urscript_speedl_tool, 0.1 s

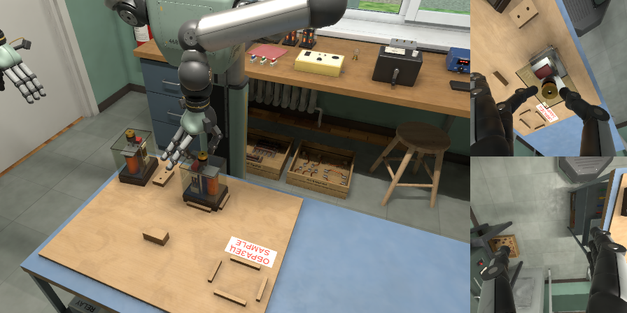R -668 486 901, 0 100 0, 92 0 -38, 126, tips 0 -75 145, 23 74 147, 0 74 147, -23 74 147. L -91 566 696, 0 100 0, 86 0 51, 34, tips 0 27 145, 23 -100 132, 0 -25 146, -23 -103 129. Base. Camera 755, 0 64 77, 100 0 0

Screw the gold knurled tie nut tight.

speedl(in_tool([0.000, 0.000, 0.000, 0.00, 0.00, 0.00]), a=5) # right
rq_move(0) # right
set_thumb([0.000, 0.000, 0.000]) # right
set_index([0.000, 0.000, 0.000]) # right
set_middle([0.000, 0.000, 0.000]) # right
set_ring([0.000, 0.000, 0.000]) # right
speedl(in_tool([-0.003, 0.003, 0.005, -0.01, 0.07, -2.19]), a=5) # left
rq_move(186) # left
set_thumb([0.000, 0.000, 0.000]) # left
set_index([0.000, 0.000, 0.000]) # left
set_middle([0.000, 0.000, 0.000]) # left
set_ring([0.000, 0.000, 0.000]) # left
set_base([0.000, 0.000, 0.00])
